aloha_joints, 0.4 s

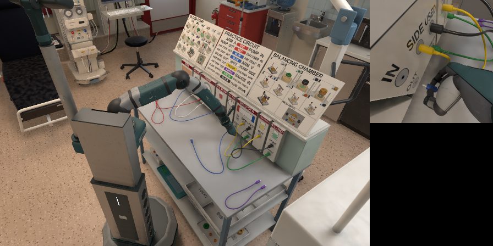R joints 60 64 78 14 93, 430 -573 906, 70 -1 -71, -59 -58 -57, 0, tips 17 35 105, 19 56 107, 6 45 63. Torso joints 772. Base. Camera -825 -526 1978, 75 16 -64, 21 -98 0
[1.045, 1.120, 1.357, 0.239, 1.625, 0.00, 0.017, 0.035, 0.105, 0.019, 0.056, 0.107, 0.006, 0.045, 0.063, 0.772, 0.000, 0.000, 0.000]

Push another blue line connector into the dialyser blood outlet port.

[1.045, 1.127, 1.345, 0.240, 1.624, 0.00, 0.020, 0.054, 0.094, 0.023, 0.039, 0.096, 0.006, 0.045, 0.062, 0.771, 0.000, 0.000, 0.000]
